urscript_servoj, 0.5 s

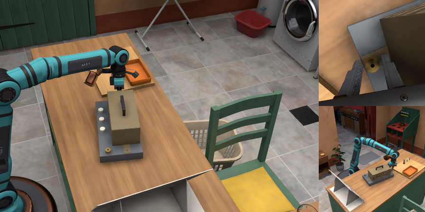R joints -2 10 92 -13 85 -144, 729 -24 69, -12 -23 -97, -51 -82 26, 34. Base. Camera -6 -1228 1312, 47 57 -67, 80 -60 5
servoj([-0.0409, 0.1716, 1.6085, -0.2304, 1.4905, -2.5081])
rq_move(177)
set_base([0.000, 0.000, 0.0000])

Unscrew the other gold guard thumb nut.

servoj([-0.0391, 0.1703, 1.6081, -0.2278, 1.4934, -1.4197])
rq_move(178)
set_base([0.000, 0.000, 0.0003])
